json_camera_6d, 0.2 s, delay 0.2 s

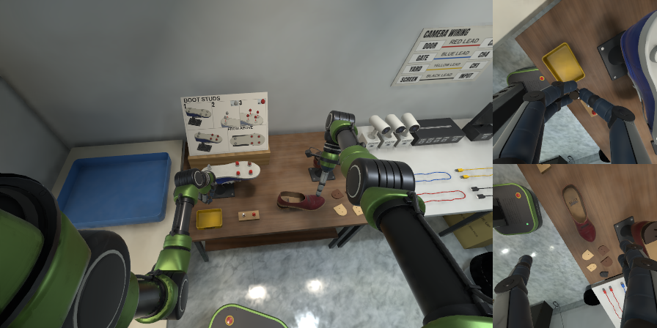R 292 52 904, 0 60 80, 28 -76 58, 126, tips 0 -75 146, 12 74 147, -12 74 147. L -159 143 992, 0 61 79, 50 -68 53, 4, tips 0 14 144, 12 -5 145, -12 -9 146. Base. Camera 1817, 0 -60 -80
{"right": {"position": [0.292, 0.052, 0.904], "rotation": [-0.959, -0.225, 0.171, 0.283, -0.764, 0.580], "gripper": 0.126, "thumb": [0.000, -0.075, 0.146], "index": [0.012, 0.074, 0.147], "middle": [-0.012, 0.074, 0.147]}, "left": {"position": [-0.159, 0.143, 0.992], "rotation": [-0.864, -0.401, 0.304, 0.503, -0.683, 0.530], "gripper": 0.004, "thumb": [0.000, 0.014, 0.144], "index": [0.012, -0.005, 0.145], "middle": [-0.012, -0.009, 0.146]}, "base": [0.000, 0.000, 0.000]}

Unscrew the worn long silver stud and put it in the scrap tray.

{"right": {"position": [0.292, 0.051, 0.905], "rotation": [-0.959, -0.224, 0.172, 0.283, -0.763, 0.582], "gripper": 0.126, "thumb": [0.000, -0.075, 0.146], "index": [0.012, 0.074, 0.147], "middle": [-0.012, 0.074, 0.147]}, "left": {"position": [-0.157, 0.215, 1.057], "rotation": [-0.778, -0.499, 0.382, 0.628, -0.621, 0.469], "gripper": 0.000, "thumb": [0.000, 0.002, 0.140], "index": [0.012, -0.002, 0.144], "middle": [-0.012, 0.004, 0.139]}, "base": [0.000, 0.000, 0.001]}
